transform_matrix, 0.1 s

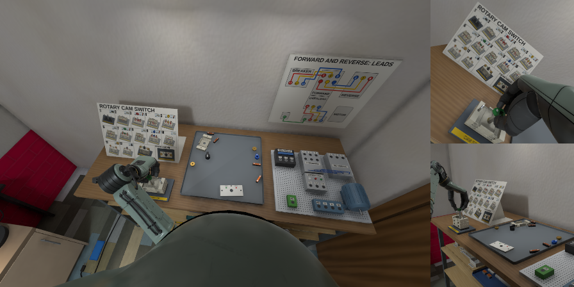R 396 384 123, 0 0 -100, 100 8 0, 16, tips 20 39 148, 28 74 150, 5 73 150, -16 68 146. Base. Camera 103 16 833, 60 13 -79, 21 -98 0
matrix: -0.079 0.997 0.001 0.396 0.997 0.079 -0.001 0.384 -0.001 0.001 -1.000 0.123; gripper: 0.016; thumb: 0.020 0.039 0.148; index: 0.028 0.074 0.150; middle: 0.005 0.073 0.150; ring: -0.016 0.068 0.146
base: 0.000 0.000 0.000

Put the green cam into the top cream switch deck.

matrix: -0.079 0.997 0.001 0.396 0.997 0.079 -0.001 0.384 -0.001 0.001 -1.000 0.121; gripper: 0.001; thumb: 0.020 0.046 0.146; index: 0.027 0.069 0.149; middle: 0.005 0.070 0.149
